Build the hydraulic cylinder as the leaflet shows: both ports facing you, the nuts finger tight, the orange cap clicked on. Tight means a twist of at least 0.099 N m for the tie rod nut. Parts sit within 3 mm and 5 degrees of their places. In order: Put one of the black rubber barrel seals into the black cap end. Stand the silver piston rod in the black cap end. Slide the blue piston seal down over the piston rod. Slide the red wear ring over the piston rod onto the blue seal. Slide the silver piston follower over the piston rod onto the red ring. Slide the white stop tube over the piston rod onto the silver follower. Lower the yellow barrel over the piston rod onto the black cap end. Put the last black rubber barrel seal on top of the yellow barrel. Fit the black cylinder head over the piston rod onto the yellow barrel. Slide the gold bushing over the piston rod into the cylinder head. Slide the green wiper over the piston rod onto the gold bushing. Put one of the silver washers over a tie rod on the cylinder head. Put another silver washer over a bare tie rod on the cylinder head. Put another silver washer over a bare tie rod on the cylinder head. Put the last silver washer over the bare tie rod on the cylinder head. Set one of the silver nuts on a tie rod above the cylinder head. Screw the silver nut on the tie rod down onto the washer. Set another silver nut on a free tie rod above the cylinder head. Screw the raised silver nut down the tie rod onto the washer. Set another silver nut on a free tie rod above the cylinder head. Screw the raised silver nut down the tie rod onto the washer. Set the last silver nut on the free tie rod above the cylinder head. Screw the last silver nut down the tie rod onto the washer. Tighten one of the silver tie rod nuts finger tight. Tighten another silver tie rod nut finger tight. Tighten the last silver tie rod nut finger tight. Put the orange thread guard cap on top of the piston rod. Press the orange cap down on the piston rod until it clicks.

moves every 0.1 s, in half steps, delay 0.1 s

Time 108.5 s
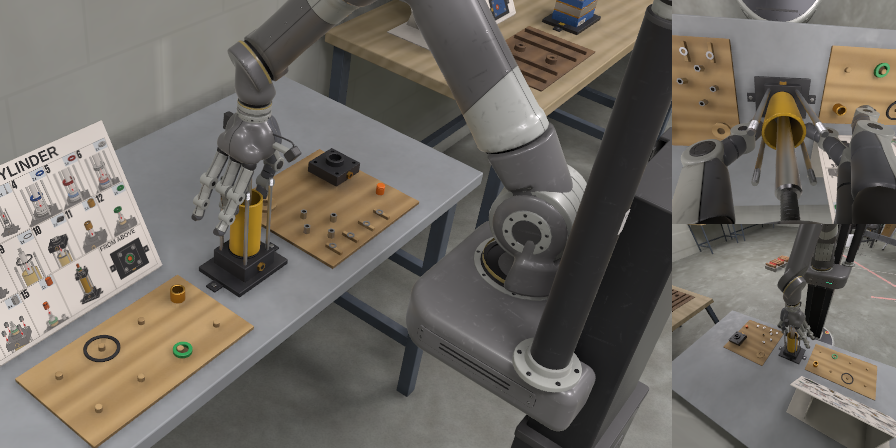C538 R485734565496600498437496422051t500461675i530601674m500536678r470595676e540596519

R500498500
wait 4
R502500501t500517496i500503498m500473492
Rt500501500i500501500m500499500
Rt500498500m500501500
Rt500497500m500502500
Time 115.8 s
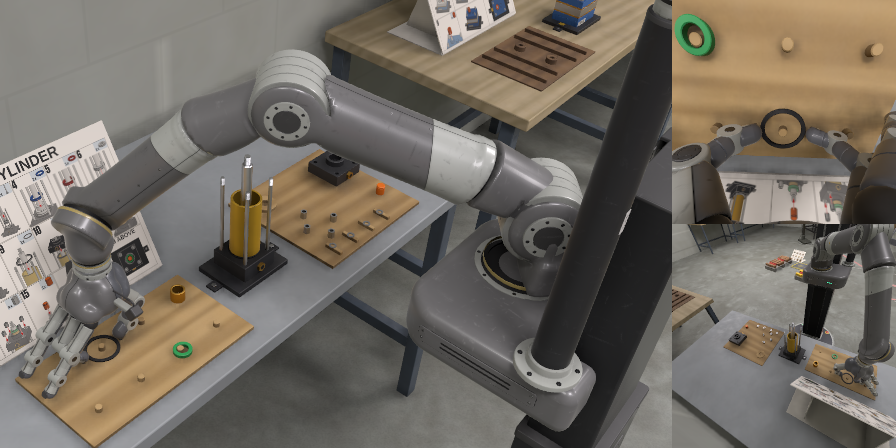C538 R428772504499600501437500422056t500460663i530625657m500539666r470624657e501638493

Rt500505495m500494495
hold
hold
Rt500499503i500499501m500499501
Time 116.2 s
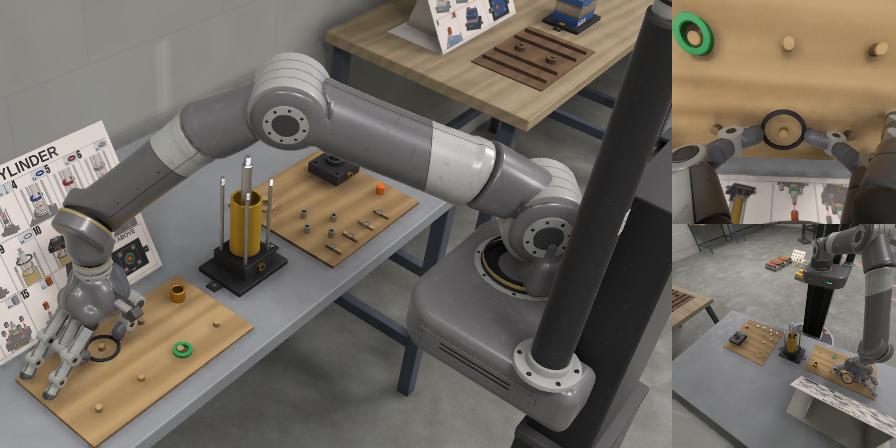C538 R428773504499600501437500422049t500463659i530625657m500536662r470624657e501638492

Rt500501503i500495505m500496500r500495504
Ri500493506r500493506
Ri500493506r500492506
R503494500i500492506r500492506
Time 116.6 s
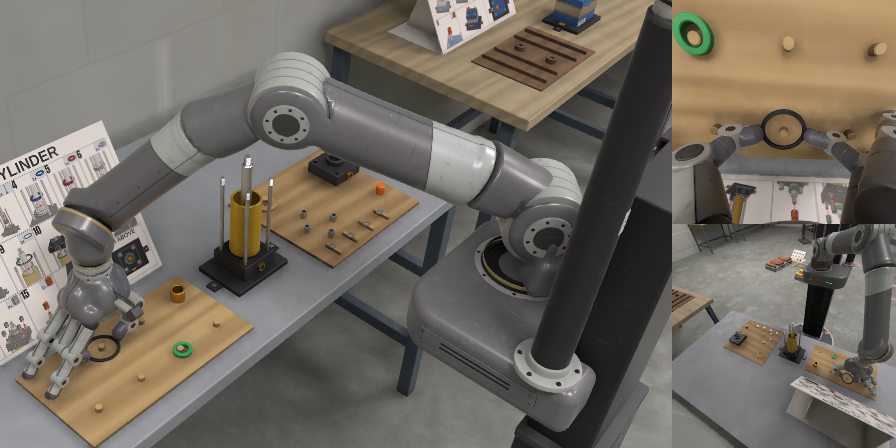C538 R428773504499600501437500422050t500462661i530620661m500535662r470619661e501638492

R502478501i500492506r500492506
R511458512t500504498i500492506m500495498r500492505
R527442530i500492505r500492505
R539434544i500495503r500492505
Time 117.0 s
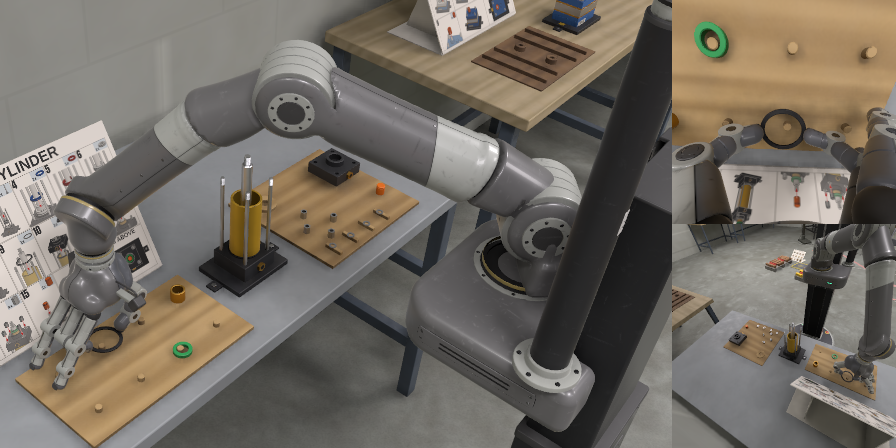C538 R430767506499600501437500422050t500462662i530611668m500535662r470609668e503634492

R545430552i500497502r500494504
R551430554i500496502r500494503
R553428556r500496502
R550426556
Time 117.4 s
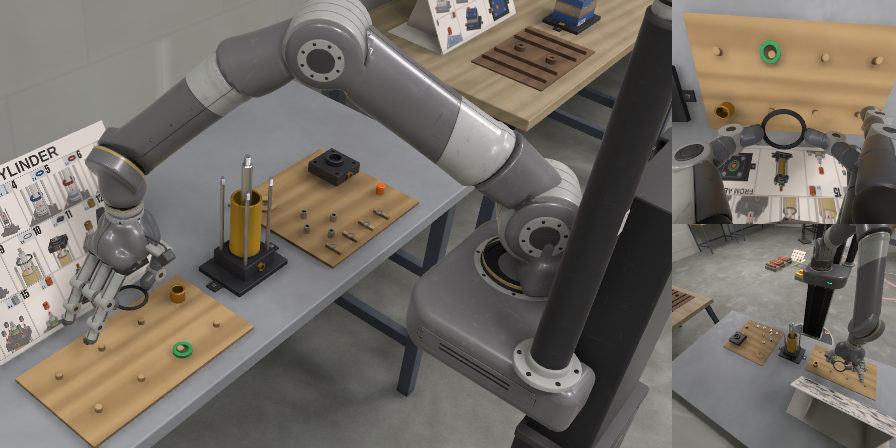C538 R440751517498600501437499422050t500462661i530604672m500535662r470601673e511618498

R552426557i500497501e547444515
R552426557
R552426557
R553428558
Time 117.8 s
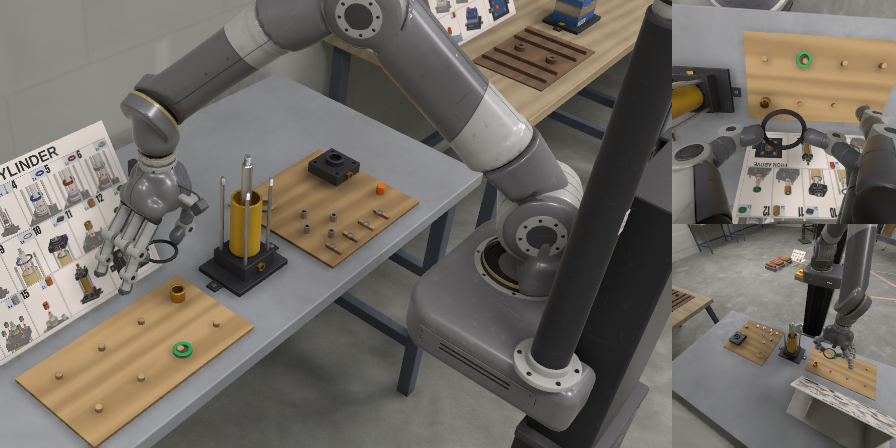C538 R452735530498600500437499422050t500462661i530600673m500535662r470600673e523605502

R552428557
R550426556
R552426557
R552428557
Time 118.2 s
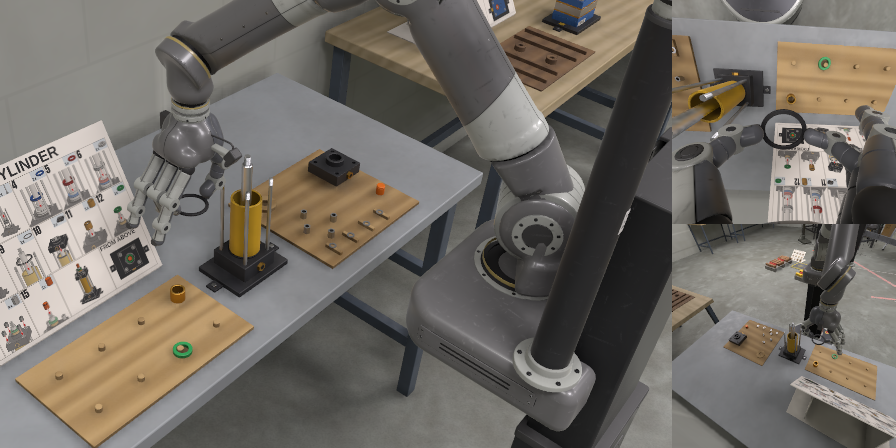C538 R463718542498600501437499422050t500462661i530600673m500535662r470600673e536595506

R552428557
R552428557
R552430560
R550460559
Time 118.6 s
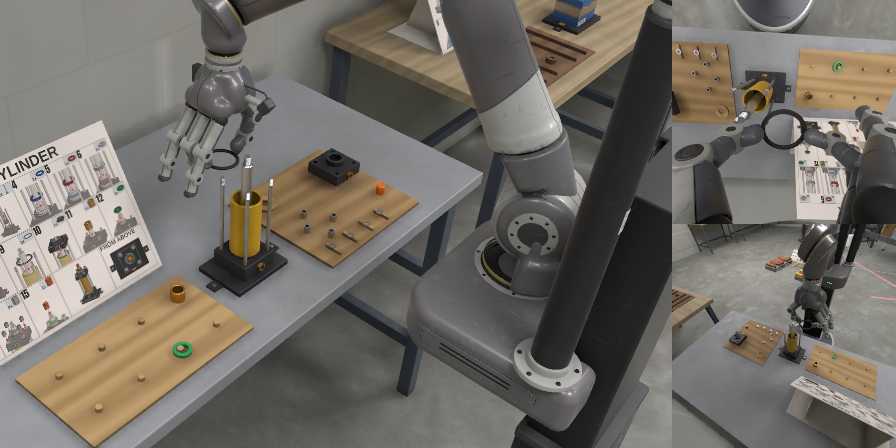C538 R475702555498600501437499422050t500462661i530600673m500535662r470600673e548588507

R547508553
R534554540
R516586521e466520519
R505598507e456528516
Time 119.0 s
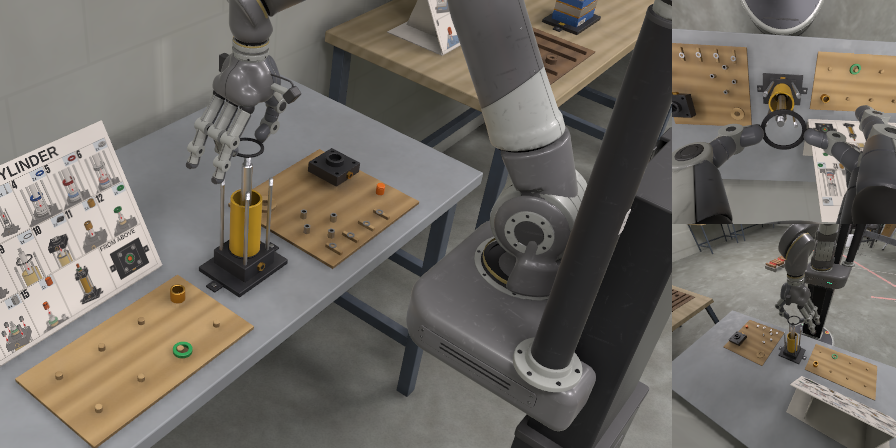C538 R484707565499600500437499422050t500462661i530600673m500535662r470600673e551587511

R500598500
R500582500
R502560501
R500536500
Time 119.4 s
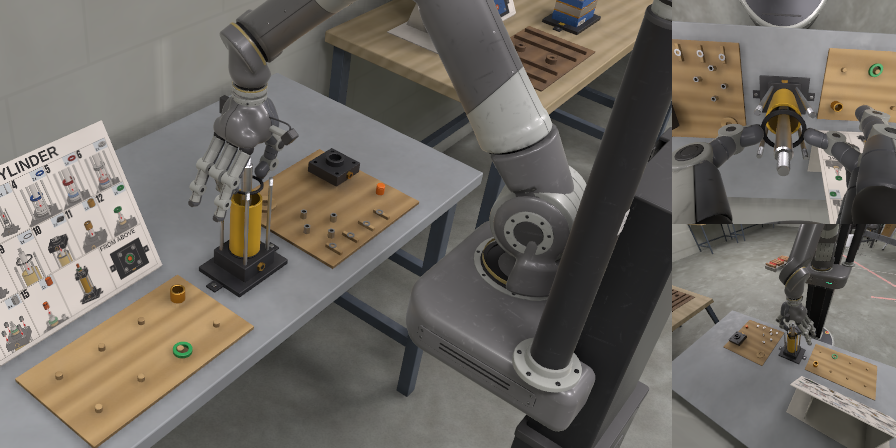C538 R484727566500600500437500422050t500462661i530600673m500535662r470600673e542593516

R498516499
R500506500
hold
hold
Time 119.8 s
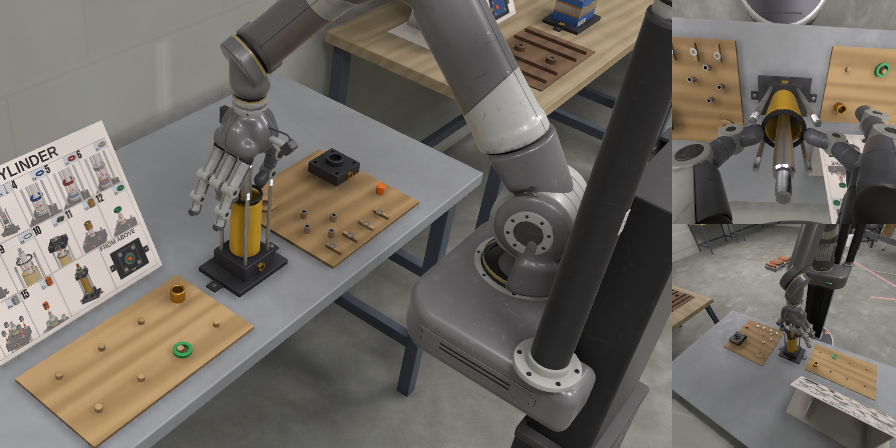C538 R484731566499600500437500422050t500462661i530600673m500535662r470600673e540595517

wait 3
R501504498
R501508498503500500500
R500508500
R498506499
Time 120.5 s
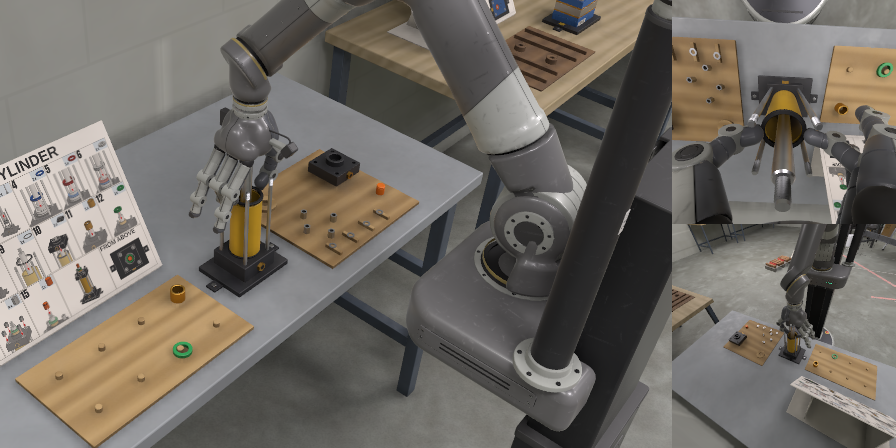C538 R484732565499600502437501422050t500462661i530600673m500535662r470600673e539596517

R500504500
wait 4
Rt500502499m500497499
Rt500499500m500499500
Rt500499501m500502502
Rt500497505m500503505
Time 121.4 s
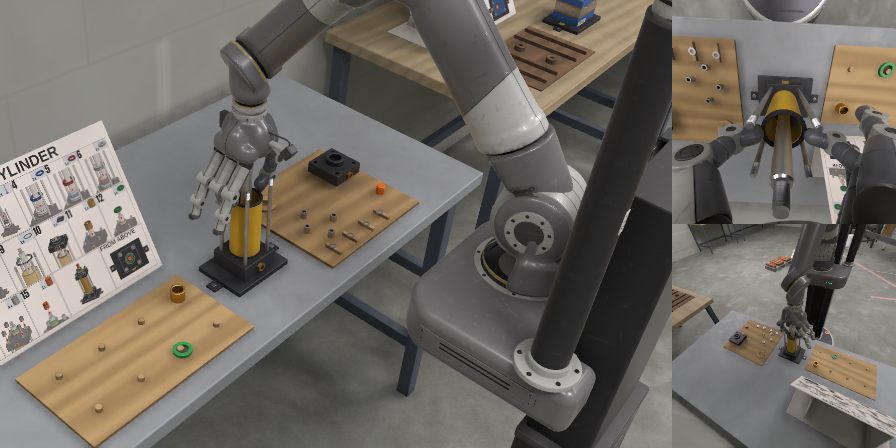C538 R484732565499600502437501422050t500462661i530600673m500536662r470600673e539596517

hold
Rt500499503
hold
Rt500501499m500500501
hold
Rt500499499
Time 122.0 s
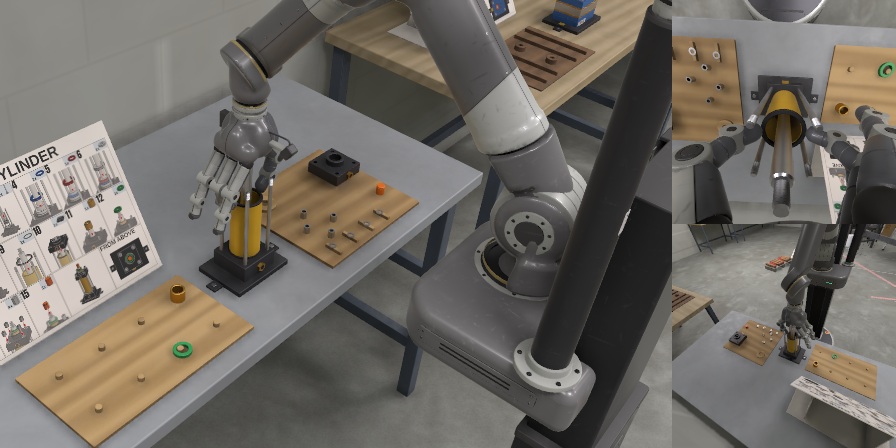C538 R484732565499600502437501422056t500460666i530600673m500539667r470600673e539596517

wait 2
Rt500497503m500502501
Rt500485510i500497501m500509505r500497501
Rt500467513i500494503m500532512r500494503
Rt500459509i500492504m500542510r500492504
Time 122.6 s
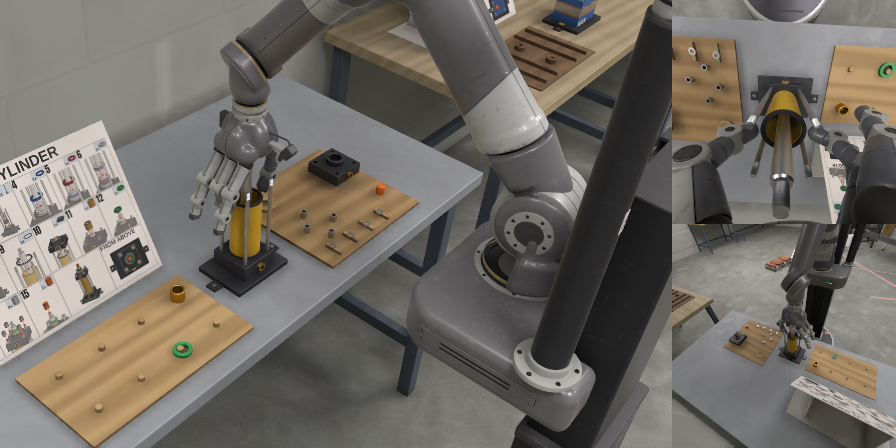C538 R484732565499600502437501422072t500450672i530599674m500546672r470598674e539596517

Rt500466502i500493503m500537503r500493503
Rt500481499
Rt500491498i500498501m500508498r500498501
Rt500494499
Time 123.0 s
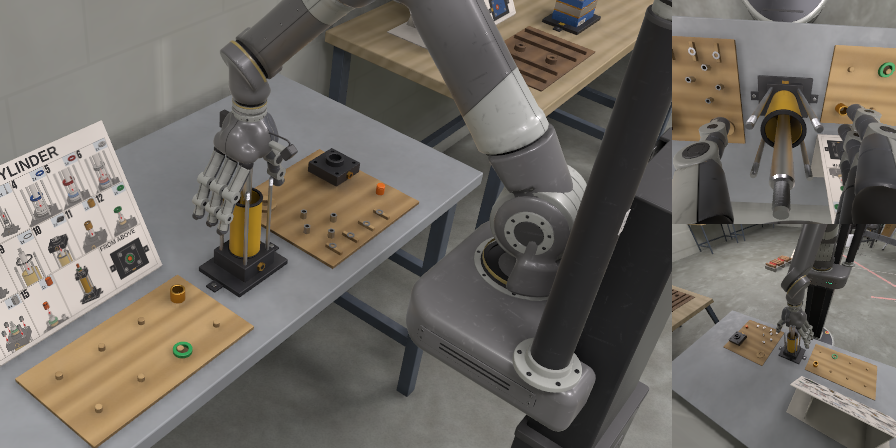C538 R484732565499600502437501422152t500412677i530591677m500588678r470591678e539596517

Rm500502500
R500490500t500498499
R500470500
R500448500t500502501i500498501m500498501r500499501
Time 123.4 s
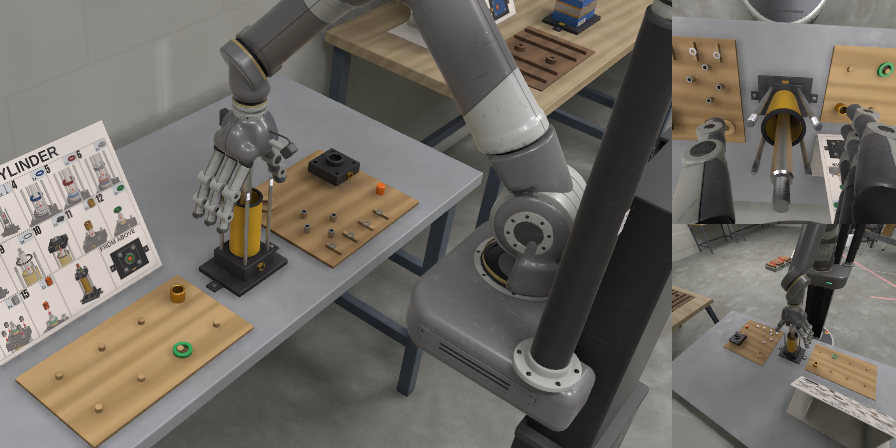C538 R484731565499600502437501422152t500407676i530591678m500591678r470591678e539595517

R500426500t500505502i500497501m500496501r500497501
R500410500t500502500i500499500m500499500r500499500
R502400501t500502500i500499500m500499500r500499500
R509404515t500500498i500498499m500498499r500499499
